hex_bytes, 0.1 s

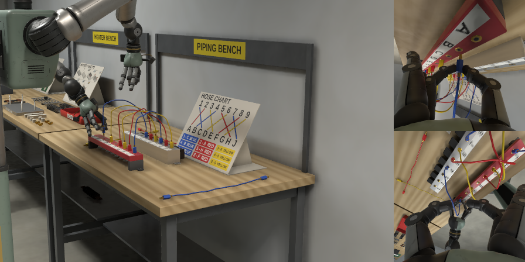R -269 302 2350, -2 99 11, -22 11 -97, 24, tips 0 -22 129, 23 103 129, 0 20 131, -23 103 129. L -420 502 2415, 61 74 -28, 40 2 92, 6, tips 0 13 144, 23 -84 143, 0 -11 145, -23 -78 145. Base. Camera 608, 0 21 98, 100 0 0

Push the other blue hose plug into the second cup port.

8098128167BD81771ACFB800800800800800800800800800800800800800800800800800800FFF800800800800800800800800800800800800800800800
